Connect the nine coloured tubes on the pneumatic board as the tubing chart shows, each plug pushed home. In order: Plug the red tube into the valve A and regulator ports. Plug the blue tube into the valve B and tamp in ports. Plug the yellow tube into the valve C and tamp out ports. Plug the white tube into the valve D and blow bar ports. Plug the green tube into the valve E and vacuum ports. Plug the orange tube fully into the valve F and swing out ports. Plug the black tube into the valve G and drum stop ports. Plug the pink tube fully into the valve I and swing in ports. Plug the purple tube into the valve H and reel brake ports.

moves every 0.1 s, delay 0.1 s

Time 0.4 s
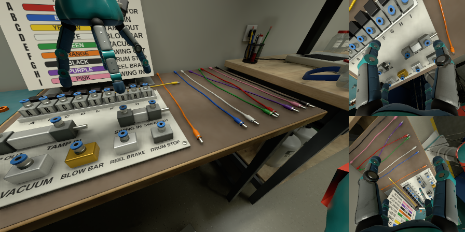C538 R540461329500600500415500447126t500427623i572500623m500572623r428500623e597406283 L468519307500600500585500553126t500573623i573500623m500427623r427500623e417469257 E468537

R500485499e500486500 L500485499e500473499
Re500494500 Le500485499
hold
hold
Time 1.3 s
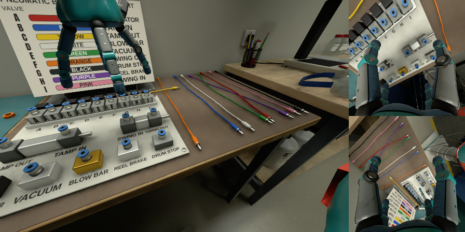C538 R540461329500600500415500447126t500427623i572500623m500572623r428500623e597406283 L468519307501600500585500553126t500573623i573500623m500427623r427500623e417465256 E468537

L506498495498501495500e496500498
L508498494497501493500e496499498
L510498492496501491500e494500497
L512497491496501488500e494501498
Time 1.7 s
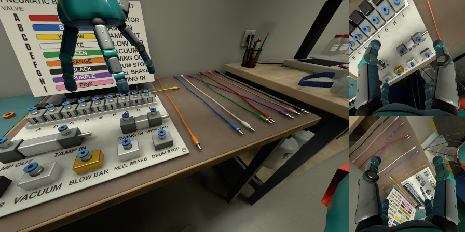C537 R540461329500600500415500447126t500427623i572500623m500572623r428500623e597406284 L472519305511599496585493552126t500573623i573500623m500427623r427500623e415465256 E468537

L514495489495502486500e491502496
L516492488495502484500e492501497
L518491488495501483500e491503496
L519487488495500481500e491502496
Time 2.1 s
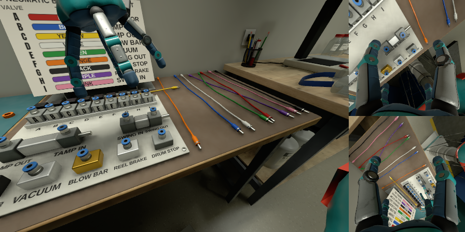C538 R540461329500600500415500447126t500427623i572500623m500572623r428500623e597406283 L479516300533594489583477551126t500573623i573500623m500427623r427500623e411466254 E468537

Re500500500 L520485487494499479500e488503494
L520480488494498477500e489503495
L519476490493497476500e486504492
L517470493493495475500e486503492
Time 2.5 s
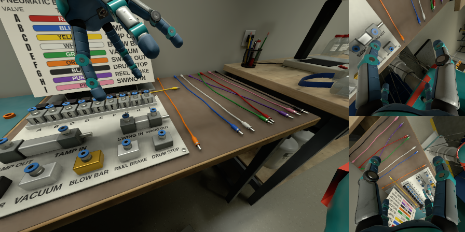C537 R540461329500600500415500447126t500427623i572500623m500572623r428500623e597406283 L489508295562576482570456556126t500573623i573500623m500427623r427500623e406467251 E468537

Re500500500 L515468495493493474500e486505491
L513464498493491473500e485505490
L508461503493489473500e486504491
L502461512494486474500e484502488
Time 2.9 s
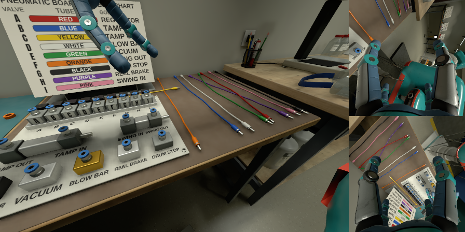C537 R540462329500600500415500447126t500427623i572500623m500572623r428500623e597406284 L495493295589544486540440569126t500573623i573500623m500427623r427500623e400468247 E468537

L495460522495482475500e486499490
L488460529495478477500e484497487
L480465533494476479500e485499488
L473469536492474481500e485498487
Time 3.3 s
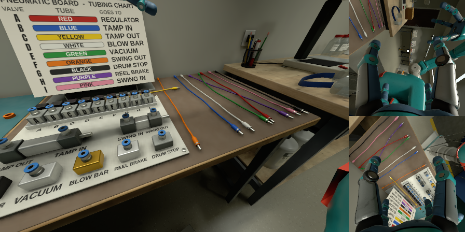C537 R540461329500600500415500447126t500427623i572500623m500572623r428500623e597406284 L490476308598511514495439579126t500573623i573500623m500427623r427500623e394467242 E468537

L466477538490472483500e484498485
L459483538489471485500e484497484
L453493537487471488500e486497486
L449501534485472490500e486497485
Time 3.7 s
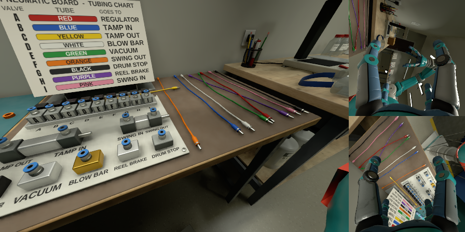C537 R540461329500600500415500447126t500427623i572500623m500572623r428500623e597406284 L471469326584496554450458575126t500573623i573500623m500427623r427500623e387465236 E468537

L446509528482472492500e486497485
L445518521479473495500e486497484
Re500499501 L445526513477476496500e488498483
L448531505476478497500e488499483
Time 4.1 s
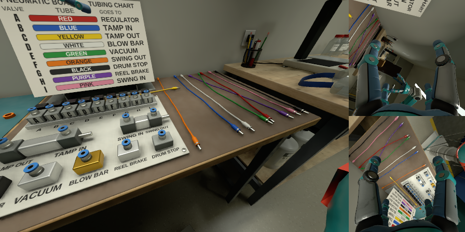C537 R540461329500600500415500447126t500427623i572500623m500572623r428500623e597406284 L447478336557510582420484558126t500573623i573500623m500427623r427500623e382464229 E468537

Re500501500 L452535497474481498500e489497484
L460526491473483497500e492490486
L469511487474485499500e495483489
L475500483476488504500e497480491
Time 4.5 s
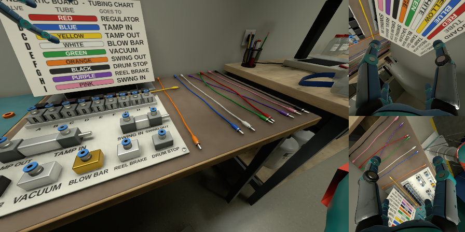C538 R540461329500600500415500447126t500427623i572500623m500572623r428500623e597406284 L428490333535542584407506536126t500573623i573500623m500427623r427500623e378460223 E468537

L479496478478491507500e498479491
L482496473478494507500e499478491
L485495468478496507500e499481491
L488494466479498506500
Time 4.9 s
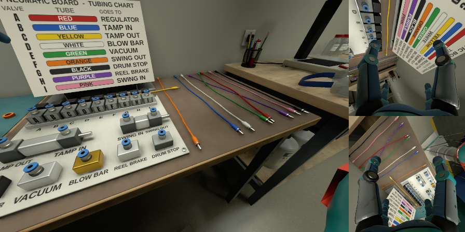C538 R540461329500600500415500447126t500427623i572500623m500572623r428500623e597406284 L420490321522570568403507525126t500573623i573500623m500427623r427500623e378452219 E468537

L491493464480500505500
L494491463481501505500
L496490462482502504500
L497489463483503503500
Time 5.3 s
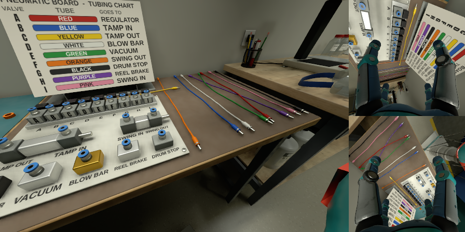C538 R540461329500600500415500447126t500427623i572500623m500572623r428500623e597406284 L416487304517588545403507524126t500573623i573500623m500427623r427500623e377445214 E468537

L498488465484503503500
L499488467486503503500
L499487470487504502500
L500488472488504501500
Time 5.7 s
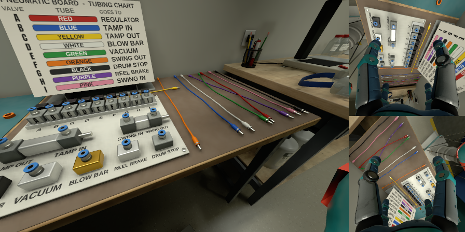C537 R540461329500600500415500447126t500427623i572500623m500572623r428500623e597406284 L416483290516596524404509527126t500573623i573500623m500427623r427500623e377440211 E468537

L500489476490504501500
L500491480492503501500
L500492483494502501500
L500493487495502501500
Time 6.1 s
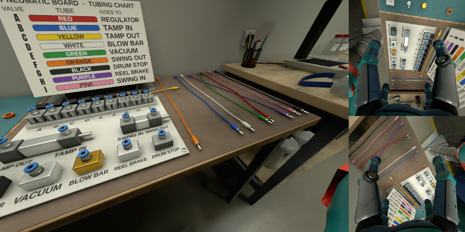C538 R540461329500600500415500447126t500427623i572500623m500572623r428500623e597406284 L416479280515598511405511530126t500573623i573500623m500427623r427500623e378438209 E468537

L500494491496502500500
hold
hold
hold
hold
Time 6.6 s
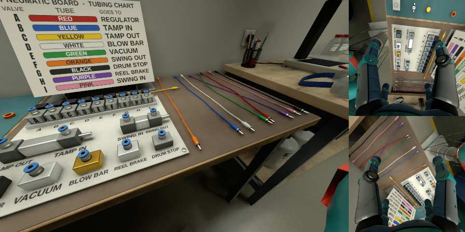C537 R540461329500600500415500447126t500427623i572500623m500572623r428500623e597406284 L415478278516598508406513531126t500573623i573500623m500427623r427500623e378438209 E468537

L501498499
L501497498
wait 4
R500498500500500501500
R499498499499499504500
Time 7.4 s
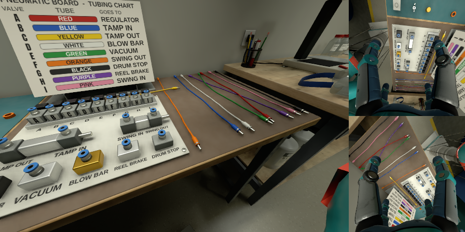C537 R540461329500600500415500447126t500427623i572500623m500572623r428500623e597406284 L416478278516598508406513531126t500573623i573500623m500427623r427500623e378438208 E468537

R498498499499499508500e508503498
R497497500499498511500e511504496
R496496500499497515500e514506497
R494495500498497519500e518509497
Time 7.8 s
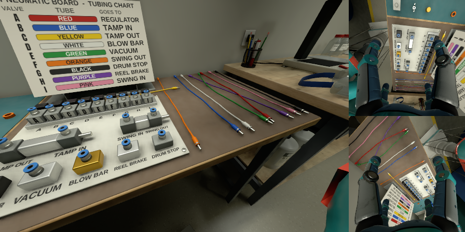C537 R538461329487599498417488445126t500427623i572500623m500572623r428500623e602408283 L416478278516598508406513531126t500573623i573500623m500427623r427500623e378438208 E468537

R491493501498497522500e520511498
R489491503499497525500e522514500
R488488505500497528500e524517500
R487485507500498531500e525520502
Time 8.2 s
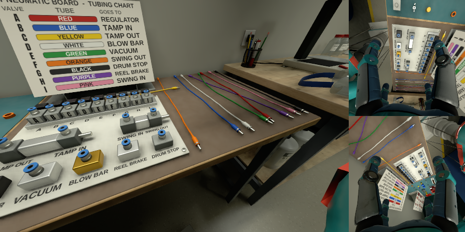C537 R533458330454588494430459442126t500427623i572500623m500572623r428500623e611414282 L416478278516598508406513531126t500573623i573500623m500427623r427500623e378438208 E468537

R486481509501499532500e524523504
R486479512502501533500e523526507
R487478516502503535500e522529510
R487478520501505534500e518530513
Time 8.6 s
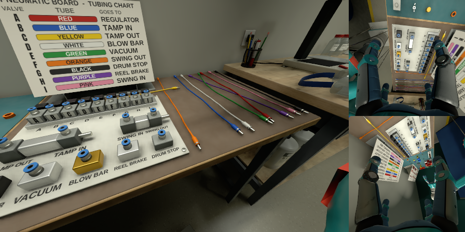C537 R526450335417556495457432441126t500427623i572500623m500572623r428500623e621425285 L416478278516598508406513531126t500573623i573500623m500427623r427500623e378438208 E468537

R488480523500507532500
R487485526498509530500
R485491528496511526500
R481499528494512521500
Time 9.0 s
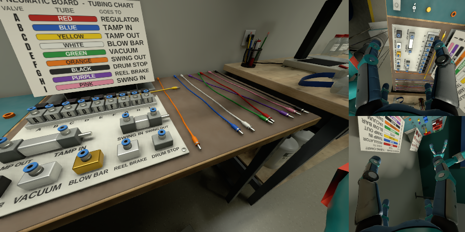C537 R520441345401512505487417446126t500427623i572500623m500572623r428500623e625438294 L416478278516598508406513531126t500573623i573500623m500427623r427500623e378437208 E468537

R477508527493513515500e494527528
R473517524492513508500e489522529
R467524517491511502500e483516530
R464534511491510495500e480512529
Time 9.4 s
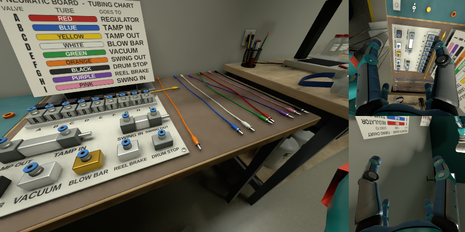C538 R509446357403496523494410457126t500427623i572500623m500572623r428500623e620448307 L416478278516598508406513531126t500573623i573500623m500427623r427500623e378437208 E468537

R463540503492508488500
R464545494493505482500e474501525
R468547486494502477500e472495522
R474549478496498473500
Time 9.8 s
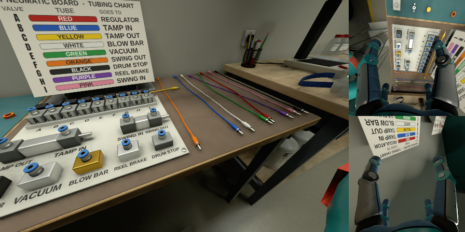C538 R493466357407518532472409469126t500427623i572500623m500572623r428500623e609450318 L416478278516598508406513531126t500573623i573500623m500427623r427500623e378438208 E468537

R481550471498495471500
R489547467499492470500e472487513
R497543466499490469500e473483510
R504537466500488470500e475481507
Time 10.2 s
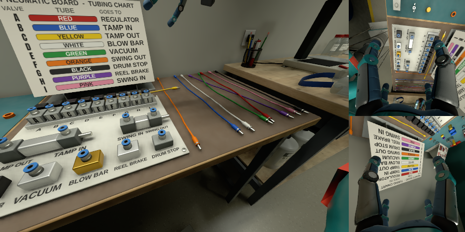C538 R486488345421557523438429467126t500427623i572500623m500572623r428500623e597444324 L416478278516598508406513531126t500573623i573500623m500427623r427500623e378437208 E468537

R510532467500488472500e477483505
R515527470500488474500e479484503
R518521474500488476500e481485502
R518516478499489479500e484486501
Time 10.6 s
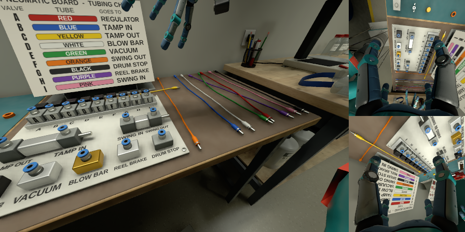C538 R492503331448584511422458454126t500427623i572500623m500572623r428500623e589437325 L416478278516598508406513531126t500573623i573500623m500427623r427500623e378437208 E468537

R517511482499491483500e487489500
R515507486500493487500e490491499
R511504490500495490500e492492499
R507502494499497494500e494495499
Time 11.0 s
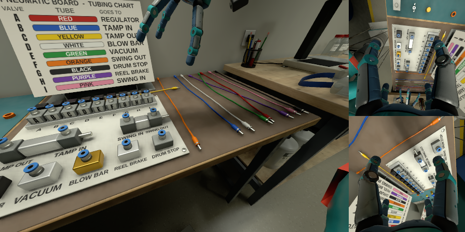C538 R499509324468595506421477444126t500427623i572500623m500572623r428500623e584433325 L416478278516598508406513531126t500573623i573500623m500427623r427500623e378438208 E468537

R503500497500499497500e498498500
R501498499
R501498499500500500500
hold
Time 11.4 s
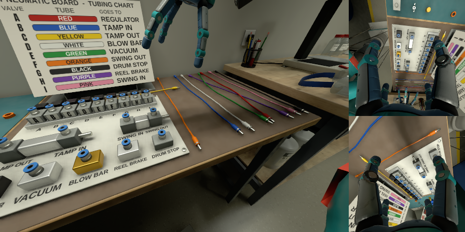C538 R501510323472596505421480442126t500427623i572500623m500572623r428500623e583432325 L416478278516598508406513531126t500573623i573500623m500427623r427500623e378438208 E468537

R500498499
hold
hold
R500496499
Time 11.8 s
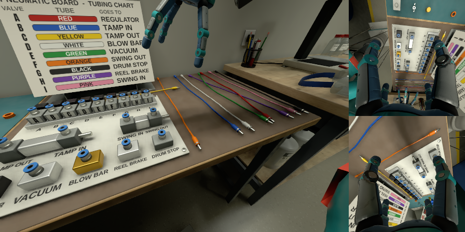C538 R501509323472596505421480442126t500427623i572500623m500572623r428500623e583433325 L416478278516598508406513531126t500573623i573500623m500427623r427500623e378438208 E468537

hold
hold
hold
R499496499499501498500t500508500i492500500m500492500r508500500 L500499499t500492500i492500500m500509500r509500500
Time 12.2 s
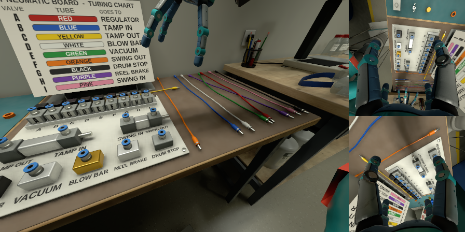C538 R501509323472596505421480442126t500427623i572500623m500572623r428500623e583432325 L416478278516598508406513531126t500573623i573500623m500427623r427500623e378438208 E468537

R496494497498502495500t500512500i488500500m500488500r512500500 L500500499t500488500i488500500m500512500r512500500
R493492495497504491500t500511500i489500500m500489500r511500500 L500502499t500489500i489500500m500511500r511500500
R491490494497505487500t500509499i490500499m500490499r510500499 L500504499t500491499i490500499m500510499r510500499
R489488493496506485500t500506500i489500500m500489500r511500500 L500504499t500494500i489500500m500511500r511500500
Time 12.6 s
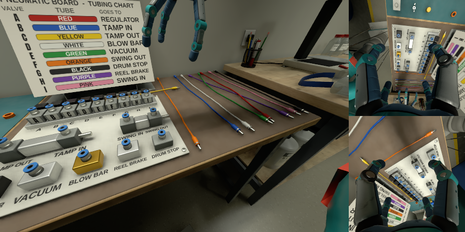C538 R499507322482598503417486446108t500439623i561500624m500561624r439500624e574429325 L416479278516598508406513531108t500561623i561500623m500439623r439500623e377438208 E468537

R488487493495506485500t500505500i489500500m500489500r511500500 L500504499t500495500i489500500m500511500r511500500
R488487493495506485500t500505500i488500500m500488500r512500500 L501504498t500495500i488500500m500512500r512500500
R489487492496506485500t500506500i489500500m500489500r511500500 L501504498500500501500t500494500i488500500m500512500r512500500
R489488492496506485500t500508500i489500500m500489500r511500500 L500504499t500492500i488500500m500512500r512500500
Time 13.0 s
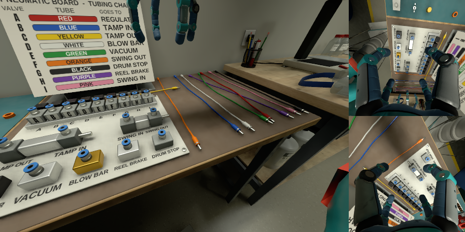C538 R494502319505600496411503455089t500446623i548500623m500548623r452500623e559426324 L416482277515598508406512531089t500554623i548500623m500452623r452500623e377439208 E468537

R490489494496506487500t500508500i488500500m500488500r512500500e467496494 L500504499t500492500i488500500m500512500r512500500
R492491495497504490500t500509500i488500500m500488500r512500500 L500503499t500491500i488500500m500512500r512500500
R495494496498502493500t500508500i488500500m500488500r512500500 L500501499t500492500i488500500m500512500r512500500
Rt500511500i487500500m500487500r513500500 Lt500488500i488500500m500512500r512500500
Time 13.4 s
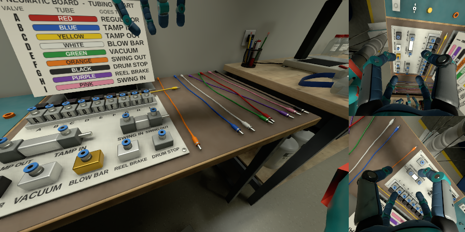C538 R490498316522597491410517461066t500456623i535500624m500535624r465500624e547426322 L415484277515599508406512531065t500544623i535500623m500466623r466500623e377440208 E468537

R500498499t500512500i492500500m500492500r508500500 Lt500488500i492500500m500506500r506500500
Rt500512500i494500500m500494500r506500500 L501498499t500488500i494500500m500506500r506500500
R501498499500501500500t500513500i496500500m500496500r504500500 Lt500488500i496500500m500504500r504500500
Rt500504499i492500498m500492498r508500498 Lt500496499i492500498m500508498r508500498
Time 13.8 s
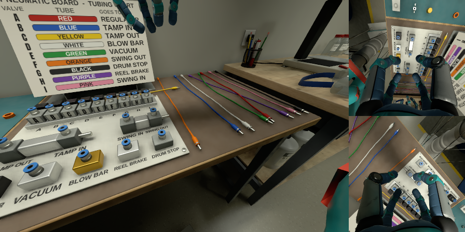C538 R490498316524597490410518461042t500470623i525500624m500525624r475500624e547426322 L415484277515599508406512531042t500530623i525500623m500475623r475500623e377440208 E468537

R501498500500500500500t500513495i478500490m500478490r522500490 Lt500486494i477500489m500523489r523500489
Rt500504499i494500498m500494498r506500498 Lt500497499i496500499m500504499r504500499
R500498499t500513495i486500493m500486493r514500493 Lt500488496i487500494m500513494r513500494 E502499
Rt500518491i482500488m500482488r518500488 Lt500483492i483500489m500517489r517500489 E519493
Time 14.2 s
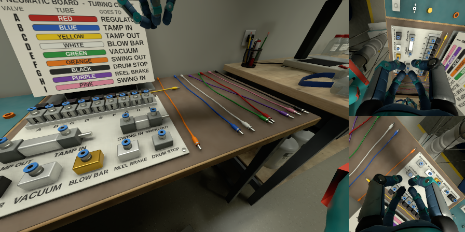C538 R490498316524597490410518461019t500480621i512500619m500512619r488500619e547426322 L415484277515599508406512531019t500520621i512500619m500488619r488500619e377440208 E468537

Rt500521488i477500483m500477483r523500483 Lt500478487i475500481m500525481r525500481 E548482
Rt500514492i484500488m500483487r516500488 Lt500484491i482500486m500519486r519500486 E579469
Rt500509495m500484488 Lt500490494i484500488m500518487r516500488 E599461
Ri486500490r514500490 Lt500491495 E599461
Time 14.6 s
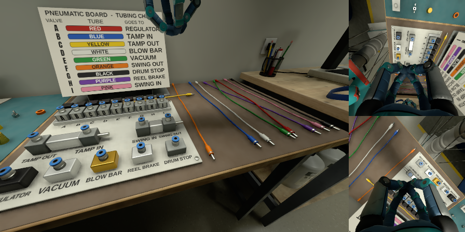C533 R509500315521597485403518482001t500492616i505500615m500507616r495500615e566428309 L428486294516599504414512550001t500507616i505500615m500493616r495500615e375442234 E481532

Rt500508495 E579470
Lt500491494
hold
hold
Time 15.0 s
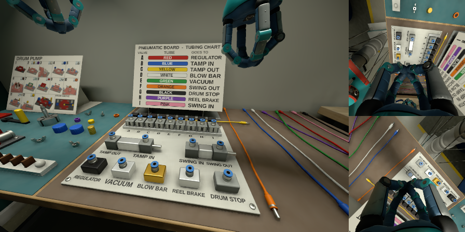C526 R537503307515597479403518513001t500492616i505500615m500507616r495500615e589430284 L453489312517599499435512575001t500507616i505500615m500493616r495500615e384445273 E499525

hold
hold
hold
hold
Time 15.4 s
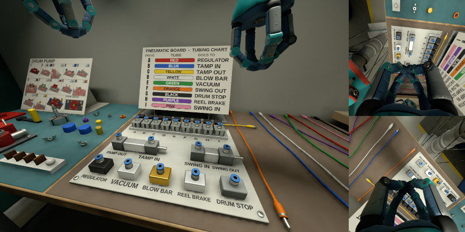C525 R538503307515597479403518514001t500492616i505500615m500507616r495500615e589431283 L454489313517599499436512576001t500507616i505500615m500493616r495500615e385445274 E500525

Rt500486507i517500508m500515507r483500508 Lt500514507i517500508m500485507r483500508
Rt500485507m500516507 Lt500515507i518500508m500484507 B500500497
B500500492
Ri509500503r491500503 Lr491500503 B499500483
